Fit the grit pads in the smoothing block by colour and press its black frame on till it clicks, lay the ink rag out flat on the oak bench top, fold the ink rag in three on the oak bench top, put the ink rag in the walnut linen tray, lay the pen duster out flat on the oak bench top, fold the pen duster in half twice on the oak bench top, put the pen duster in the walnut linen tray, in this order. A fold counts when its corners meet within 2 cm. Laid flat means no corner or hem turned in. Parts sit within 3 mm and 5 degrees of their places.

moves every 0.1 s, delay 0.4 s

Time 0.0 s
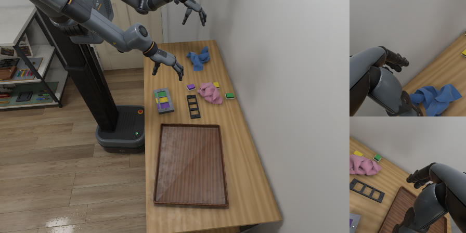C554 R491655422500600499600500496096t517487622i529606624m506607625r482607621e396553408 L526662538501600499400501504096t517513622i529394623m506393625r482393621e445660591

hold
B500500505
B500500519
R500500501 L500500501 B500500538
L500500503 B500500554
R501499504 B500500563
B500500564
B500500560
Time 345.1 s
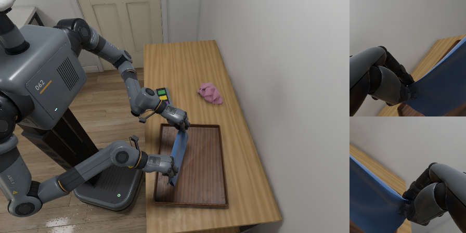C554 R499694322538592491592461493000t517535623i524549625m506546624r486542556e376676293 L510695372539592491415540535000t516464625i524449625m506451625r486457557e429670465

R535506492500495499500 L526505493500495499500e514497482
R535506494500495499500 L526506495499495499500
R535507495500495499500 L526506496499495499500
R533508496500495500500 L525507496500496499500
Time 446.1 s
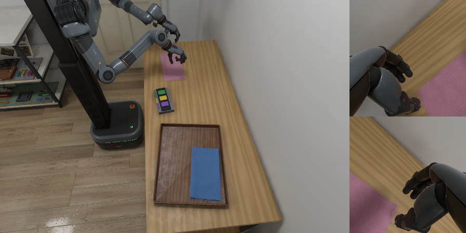C554 R501706505500600499598500518042t517517624i526576625m506576624r487541566e407679449 L492706563501600499400501498042t517482623i526424625m506424625r487460567e398663621

R499502497499487501500 L499503500
R499502497499484501500 L499503499
R499504496499483501500 L499504499500499501500
R499505496499482501500e507491482 L499505499
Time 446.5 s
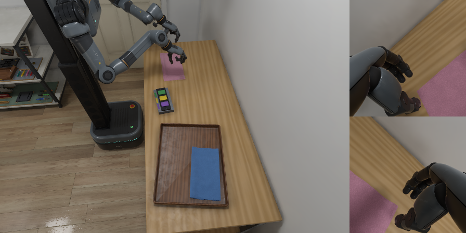C554 R501706505500600499598500522042t517517624i526576625m506576624r487541566e408679448 L492706563501600499400501498042t517482623i526424625m506424625r487460567e398663621

R499507496499482501500 L498507499500499501500
R498507496499482501500 L497508498500499502500
R497509496499483501500 L497509498500499502500
R497510497499483501500 L497510499500499502500
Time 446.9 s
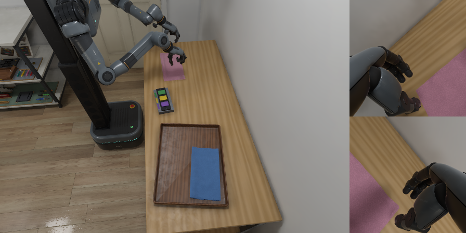C554 R501707504499600497590502543042t517517624i526576625m506576624r487541566e410676442 L492708563500600499400500497042t517482623i526424625m506424625r487460567e398664620

R497510497499482502500 L497511499500498502500
R497510497498482502500 L498511498500498502500
R497512497498482501500 L498511498500498502500
R497512498499482501500 L497512498
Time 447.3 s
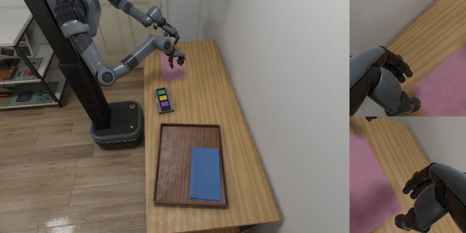C554 R500710502499600494576504565042t517517624i526576625m506576624r487541566e412673435 L491711562498600499400498496042t517482623i526424625m506424625r487460567e398665619

R496511498499482501500 L496512498500499502500
R496511498499482501500 L496512497500499502500
R497512498499482502500 L497512497500498502500
R498512498499483502500 L497512498500498502500e501501498
